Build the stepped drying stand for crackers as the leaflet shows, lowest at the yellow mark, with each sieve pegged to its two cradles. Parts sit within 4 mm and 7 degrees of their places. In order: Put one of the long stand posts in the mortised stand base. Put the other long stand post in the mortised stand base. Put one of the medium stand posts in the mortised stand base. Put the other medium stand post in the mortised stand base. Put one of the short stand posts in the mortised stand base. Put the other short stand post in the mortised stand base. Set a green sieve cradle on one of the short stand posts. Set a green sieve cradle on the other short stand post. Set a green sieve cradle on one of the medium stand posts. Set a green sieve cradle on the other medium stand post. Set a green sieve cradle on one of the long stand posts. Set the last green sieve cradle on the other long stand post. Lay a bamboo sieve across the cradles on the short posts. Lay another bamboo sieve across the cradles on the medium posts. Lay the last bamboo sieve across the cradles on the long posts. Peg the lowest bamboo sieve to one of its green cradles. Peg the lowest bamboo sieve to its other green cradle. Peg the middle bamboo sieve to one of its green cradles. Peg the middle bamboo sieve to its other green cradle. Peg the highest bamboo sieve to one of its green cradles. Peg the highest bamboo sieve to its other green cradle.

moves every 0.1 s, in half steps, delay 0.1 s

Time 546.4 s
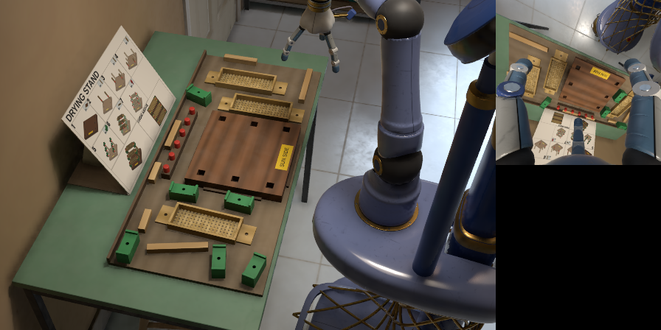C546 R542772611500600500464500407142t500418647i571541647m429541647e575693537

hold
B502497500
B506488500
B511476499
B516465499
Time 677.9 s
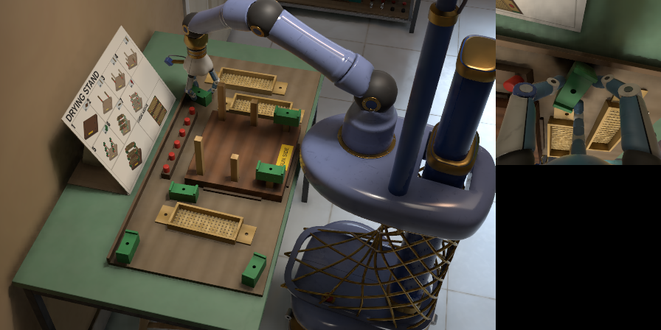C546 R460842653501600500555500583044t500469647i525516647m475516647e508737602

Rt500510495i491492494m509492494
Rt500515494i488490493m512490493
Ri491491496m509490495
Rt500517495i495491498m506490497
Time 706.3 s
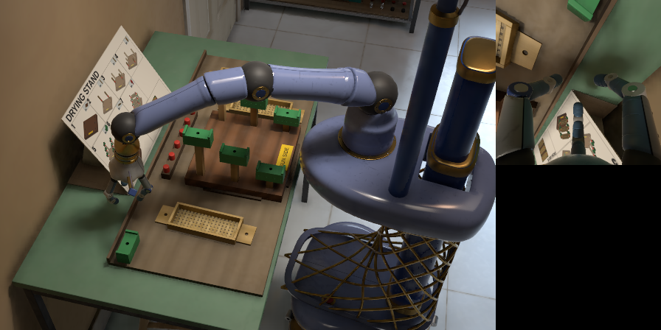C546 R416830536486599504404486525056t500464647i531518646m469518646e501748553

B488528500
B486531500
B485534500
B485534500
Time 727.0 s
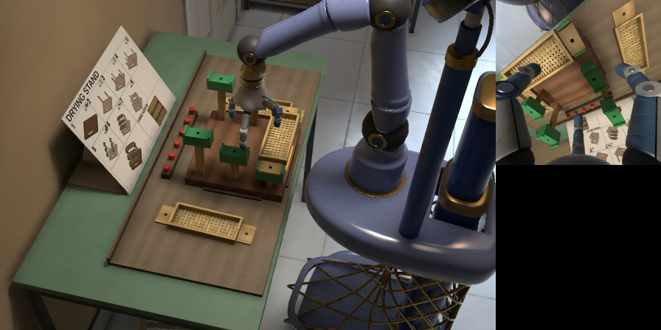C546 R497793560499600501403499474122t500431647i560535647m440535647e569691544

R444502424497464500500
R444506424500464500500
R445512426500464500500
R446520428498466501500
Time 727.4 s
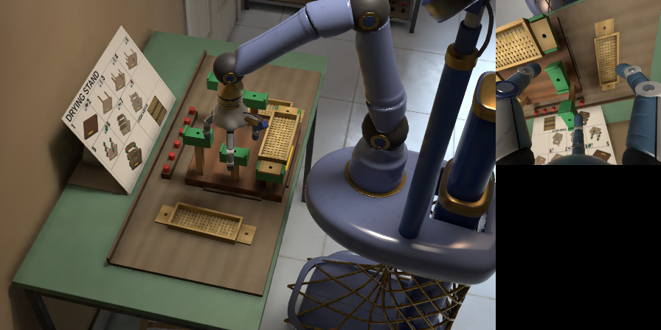C546 R485794543500600501414501448122t500431647i560535647m440535647e559693546

R449532431498466501500
R452544436498464501500
R455556444498464501500
R462568453498466501500
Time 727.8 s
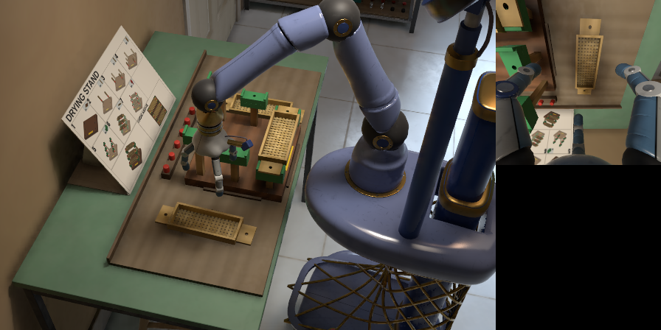C546 R473802528501600500431501427122t500431647i560535647m440535647e544698546

R471578462500466503500
R480586472500464503500
R487586482498466501500
R491580491498470501500
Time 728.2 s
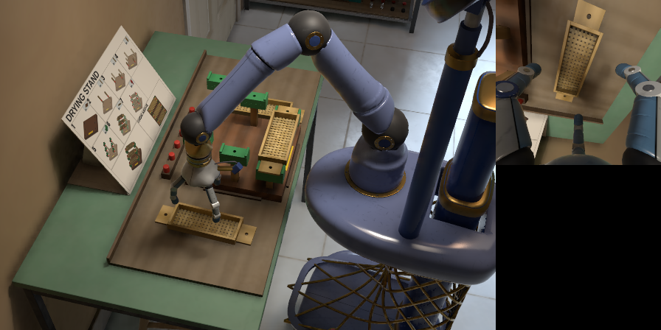C546 R468820520501600500453501412122t500431647i560535647m440535647e529707545

R496570498500474503500
R500554500501480502500
R500534500500488500500
R498516501
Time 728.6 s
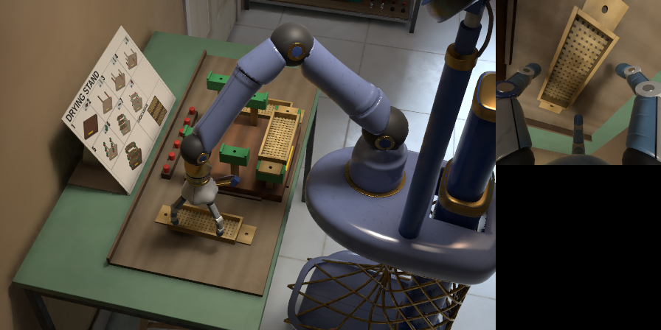C546 R467834519501600500470501405122t500431647i560535647m440535647e521715546

hold
hold
hold
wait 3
R503516500501500502500
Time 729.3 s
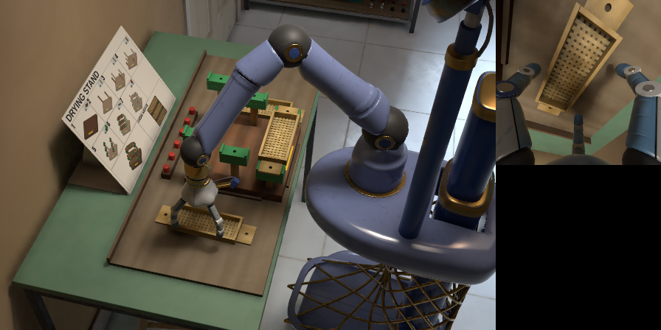C546 R467835519501600500470500404122t500431647i560535647m440535647e519716546

R503532500
R500536500
R500530500t500502500i499499500m502499500
R501524502t500507500i494496500m507496500
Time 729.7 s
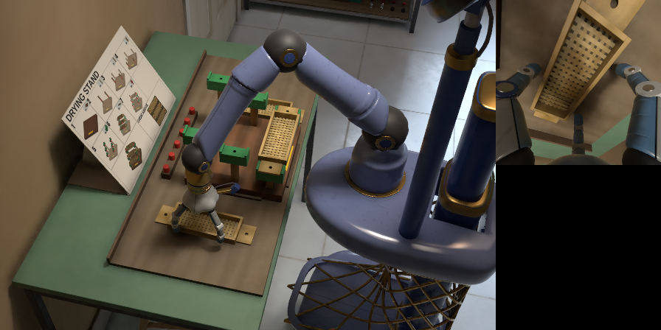C546 R467842520501600500470500404122t500431647i560535647m440535647e517719545

R501518502t500511500i491494500m510494500
Rt500510500i491494500m510494500
R499502498t500498500i491494500m510494500
Rt500494500i491494500m498500500
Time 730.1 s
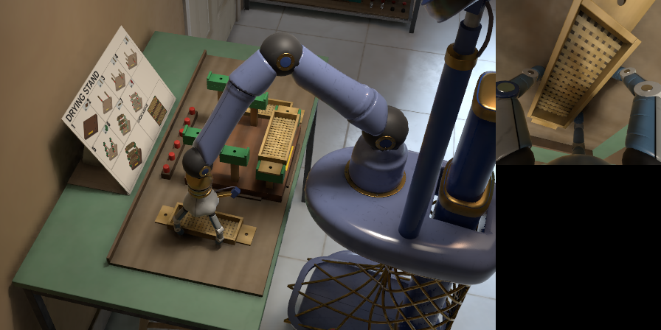C546 R467845520500600500470501404105t500438647i552531647m449531647e515721544

Ri491494500
Ri491494500
Rt500507501i498498500m506496500
Rt500514500i494495499m515492499
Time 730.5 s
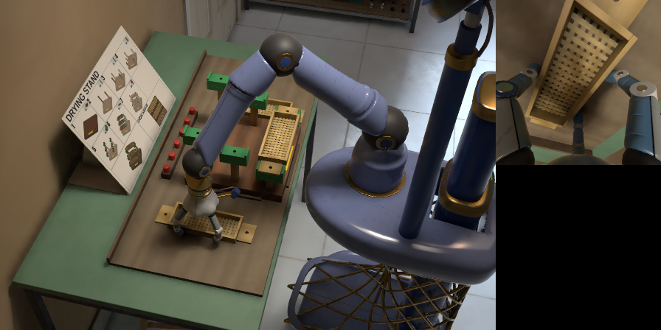C546 R467845520500600500470500404103t500432646i542525647m447530647e515721544

Rt500520500i488492498m521488498
R502494499t500518500i485489497
R502472499t500522499i483485496m513487498
R501444502500504500500t500521500i489484497m506487499
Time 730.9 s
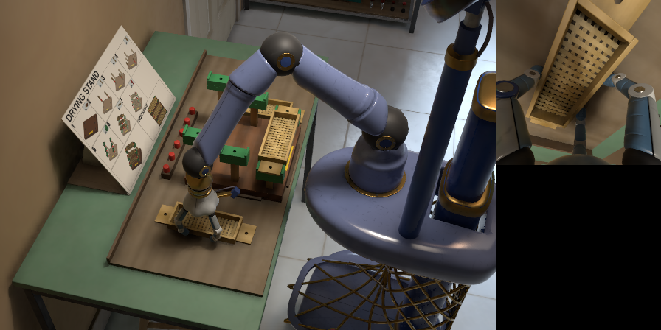C546 R467844520500600500470500404086t500436646i535526646m464527646e515721544

R501418502500518500500i494484498m503487499
R500402500500530500500t500521500i497483498m503486499
R500394500500534500500
R501392502500536500500
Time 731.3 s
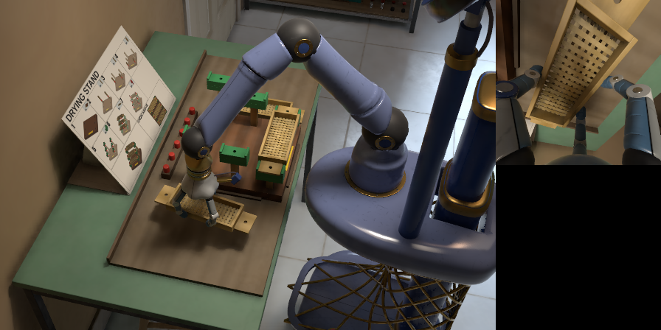C546 R467825520499600500456500410084t500436646i533526646m464526646e524712545

R502390503500536500500i498483498m501486499
R503392508500534497500
R506394518500534497500i499483498m499486499
R510398532500536500500
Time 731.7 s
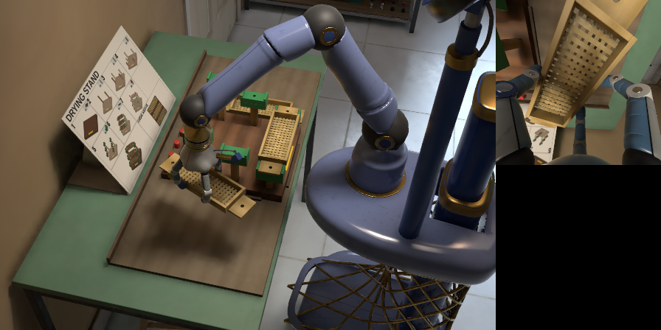C546 R468801521500600501434500425084t500435646i533525646m464526646e536703544

R518408549500536500500
R523422567499536498500m498486499
R525442583499536498500
R530462594502536499500
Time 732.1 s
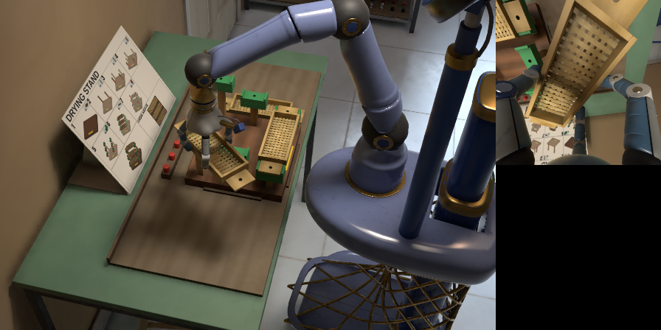C546 R472783533499600500416499446085t500435646i533524646m464525646e548696544

R533480599502536499500
R535494601500536500500
R533508602500534500500
R533516602502534499500
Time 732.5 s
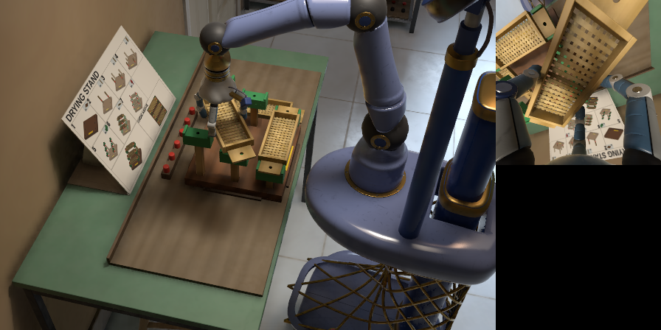C546 R479779555499600500404499471085t500435646i533524646m463525646e557693547

R532526600500536497500
R531534596500536500500
R528548588500534500500
R526562578502534499500
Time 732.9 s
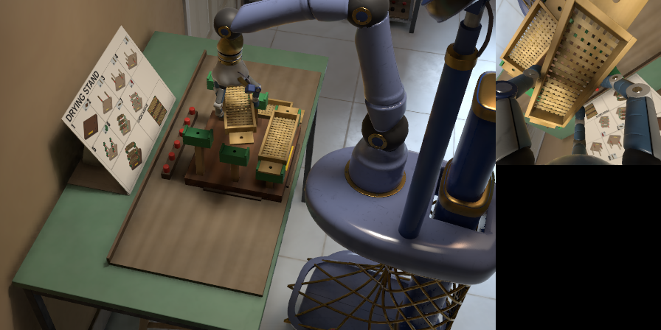C546 R486786576499600500400499498085t500435646i533524646m463525646e559693550

R519570558502532499500
R514570537502528499500
R507558520501520502500
R501542509501512502500
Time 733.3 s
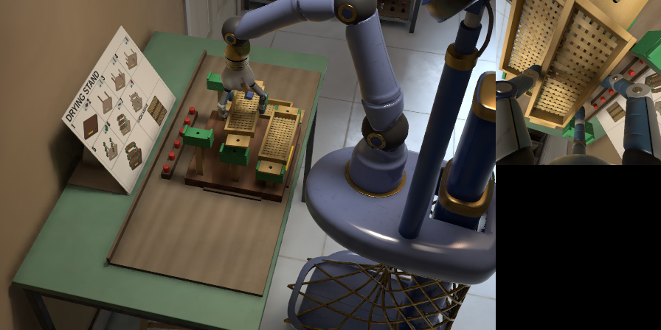C546 R490801588500600500402500520085t500435646i533524646m463525646e554696556

R501522502500506500500
hold
hold
hold
hold
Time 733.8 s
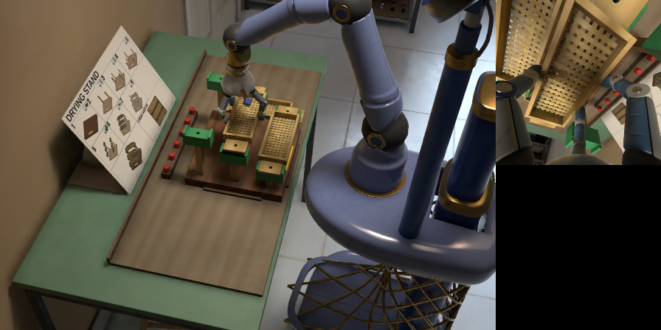C546 R490805588500600500403500524085t500435646i533524646m463525646e551697558

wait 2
R500500500501502502500
R499502498
R499504498501502502500
R499508498
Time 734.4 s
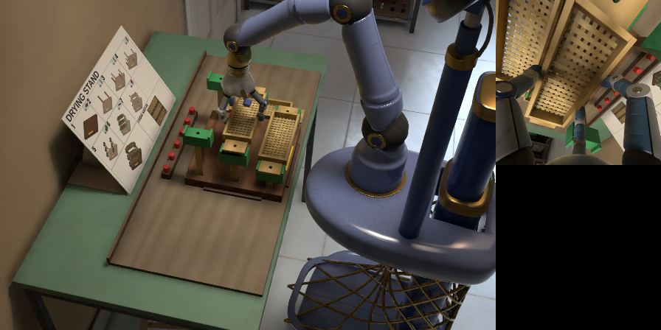C546 R490806588499600501403499525085t500435646i533524646m463525646e552697557

R500508500
R500508500
R500510500
R500510500
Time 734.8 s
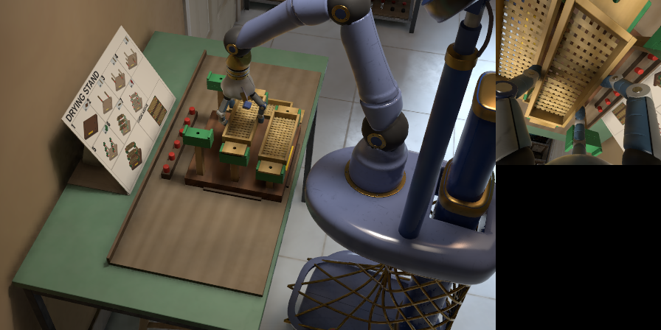C546 R490808588498600501403498526085t500435646i533524646m463525646e551697558

R500506500
R500502500
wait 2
Rt501511501i497495500m501496500
R500498500t500501500i499500500m501500500
Rt500499500i501500500m499500500
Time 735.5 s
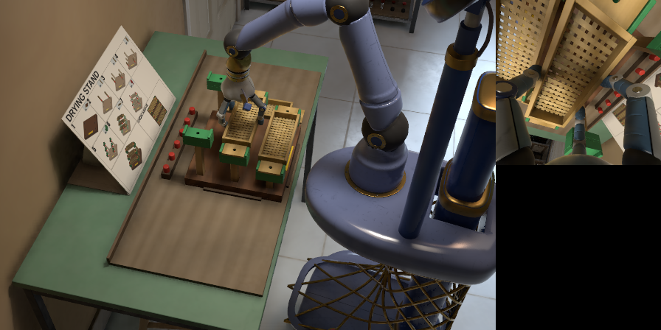C546 R490809588498600501403498526085t500434646i533525646m463525646e550698558

Rt500498500i502500500m498500500
Rt500498500i503500500m497500500
Rt500498500i504500500m496501500
Rt500495500i515504500m486505500
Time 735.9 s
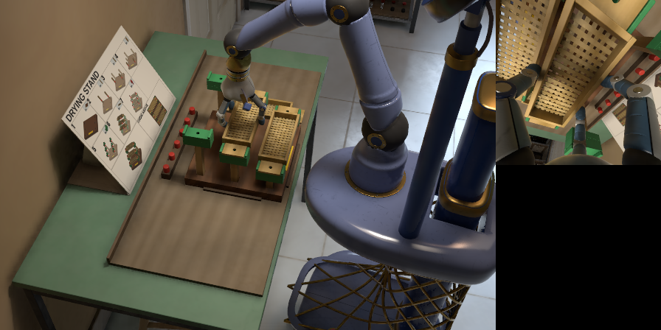C546 R490809588498600501403498526089t500431646i534526646m462527646e550698558

Rt500492500i522508500m482507500
Rt500492500i521509500m482507500
Rt500498501i514506500
Rt500502501
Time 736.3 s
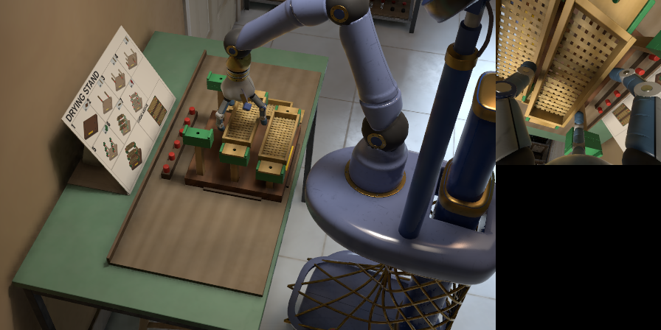C546 R490809588498600501403498526119t500423645i554533647m445533647e550698558

Rt500505501
R500496500t500505500i501500500
R501474502t500505500
R501446504503496500500
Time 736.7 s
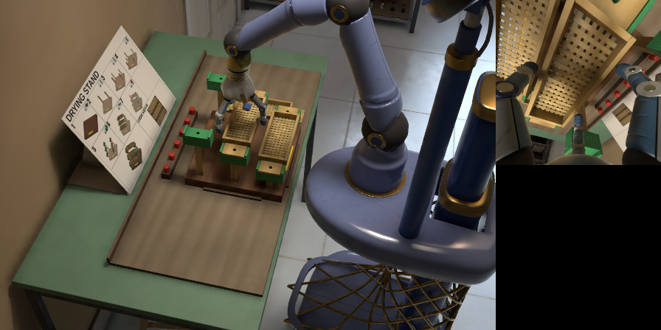C546 R490809588498600501403498526125t500427647i560535647m440535647e550697558

R507424520502484499500
R511418539499472498500t500502500i498498500m502498500
R519442568499466498500t500508500i493495500m507496500
R524472593502466499500t500511500i490494500m510494500
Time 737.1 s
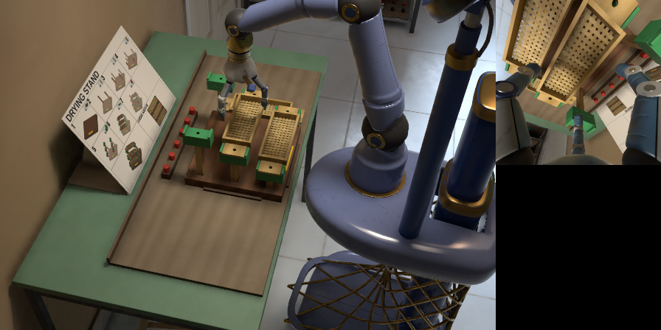C546 R491794592498600501401498514122t500431646i560535647m441535647e557695556

R527500604502466499500t500510500i490494500m510494500
R527520604500468497500t500507500i489494500m510494500
R527532601502468499500t500505500i489494500m510494500
R526540599500466500500t500505500i489494500m510494500
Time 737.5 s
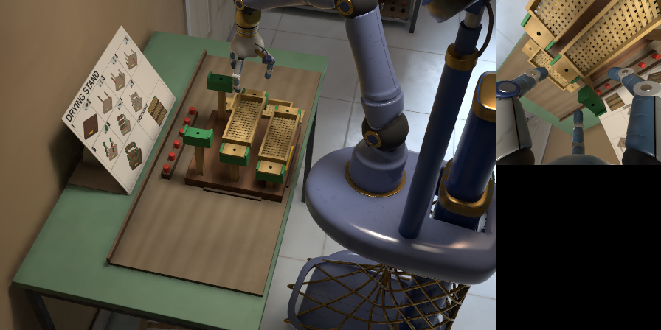C546 R497792614499600500401499488097t500442646i548528647m452528647e555697564

R525550595502466499500t500506500i490494500m510494500
R524560589503468500500t500508500i490494500m510494500
R521568581503468500500t500508500i490494500m510494500
R519576572503468500500t500511500i490494500m511494500
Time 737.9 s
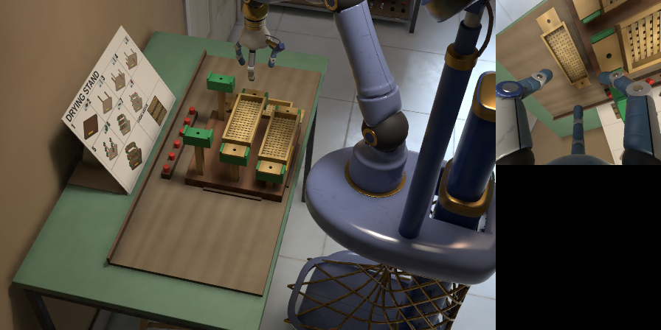C546 R503803634499600500407499463074t500449647i536521647m463521647e551705578

R516588560502468499500t500512500i496497500m505498500
R512594548502468499500t500512500i496498500m505498500
R508592531503470500500t500505500i499499500m501499500
R506586518501474502500t500502499i492496498m507495498
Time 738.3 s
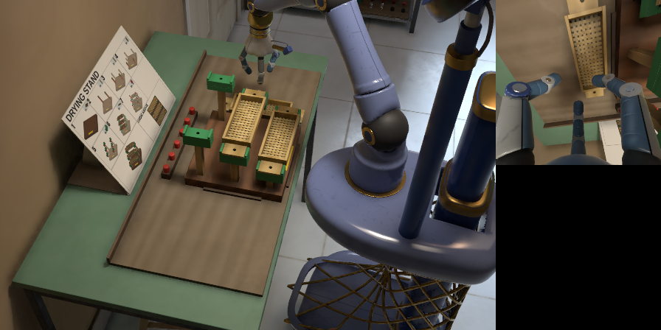C546 R507822648500600499419500441052t500463647i528516647m472516647e548716592

R501566509501480502500t500502500i499499500m501499500
R500548503503486500500t500502500i498499500m502499500
R500524500t500507499i494497498m506497498
R499506498t500503500i501501500m499501500
